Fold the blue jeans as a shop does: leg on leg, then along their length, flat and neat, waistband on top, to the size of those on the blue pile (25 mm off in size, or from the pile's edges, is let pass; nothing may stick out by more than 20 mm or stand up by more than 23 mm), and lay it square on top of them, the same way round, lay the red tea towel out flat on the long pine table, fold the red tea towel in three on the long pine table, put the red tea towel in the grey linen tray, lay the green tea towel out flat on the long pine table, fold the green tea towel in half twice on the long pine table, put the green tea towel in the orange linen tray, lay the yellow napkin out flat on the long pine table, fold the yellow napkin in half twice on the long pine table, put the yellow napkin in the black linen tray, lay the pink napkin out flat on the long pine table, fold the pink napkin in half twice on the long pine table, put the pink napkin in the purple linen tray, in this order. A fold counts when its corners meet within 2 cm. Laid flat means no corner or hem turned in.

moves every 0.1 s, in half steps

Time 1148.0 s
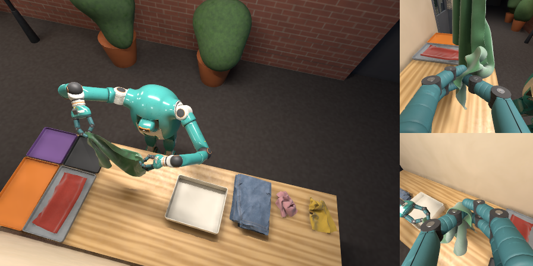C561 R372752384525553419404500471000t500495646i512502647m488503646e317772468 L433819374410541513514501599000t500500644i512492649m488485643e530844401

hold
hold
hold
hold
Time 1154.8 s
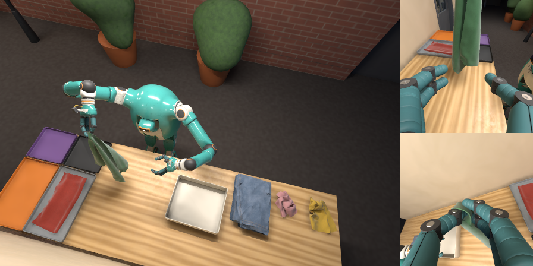C561 R377748383502551414413543524000t500496646i512502647m488503646e325764466 L453820370410541513514501599060t500539646i512462647m488462646e540845408

R506496500504520483500
R506496498504520483500
R505496497502520483500
R506498499500520484500
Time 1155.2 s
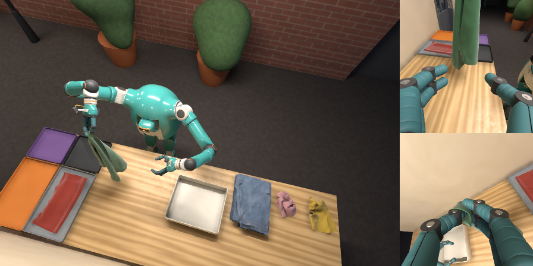C561 R378748383496553416424554537000t500496646i512502647m488503646e329762464 L453820370410541513514501599060t500539646i512462647m488462646e540845408

R506498500499520482500
R506498499499518480500
R506498498497516480500
R506500498497518480500
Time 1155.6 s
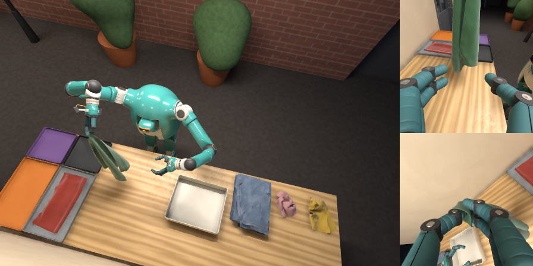C561 R379747383493553416438564546000t500496646i512502647m488502646e331760463 L453820370410541513514501599060t500539646i512462647m488462646e540845408

R508498500497518480500
R508498500497518480500
R506500500497518480500
R508500498497516480500
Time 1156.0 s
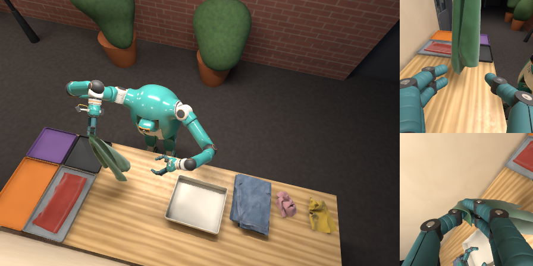C561 R380747383489553416456573551000t500496646i512502647m488502646e333759462 L453820370410541513514501599060t500539646i512462647m488462646e540845408

R510498498497516480500
R508496498497518480500
R508498498497518480500
R508498498497518480500
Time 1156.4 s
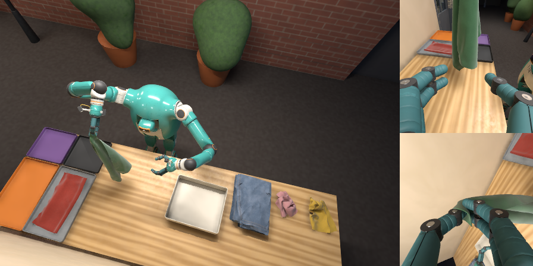C561 R382747382486553416474580554000t500496646i512502647m488502646e335758461 L453820370410541513514501599060t500539646i512462647m488462646e540845408

R506500498497518480500e513490501
R506500499497516480500
R508498498497516480500
R510498497497518480500
